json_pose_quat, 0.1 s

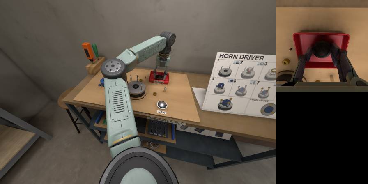R 810 -150 40, 0 0 -100, -19 -98 0, 56. Base. Camera 237 1 437, 71 1 -70, 2 -100 0
{"arm": {"position": [0.810, -0.150, 0.040], "rotation": [0.001, -0.996, 0.094, 0.000], "gripper": 0.056}, "base": [0.000, 0.000, 0.000]}

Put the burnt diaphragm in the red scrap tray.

{"arm": {"position": [0.810, -0.151, 0.035], "rotation": [-0.002, -0.996, 0.094, 0.000], "gripper": 0.051}}
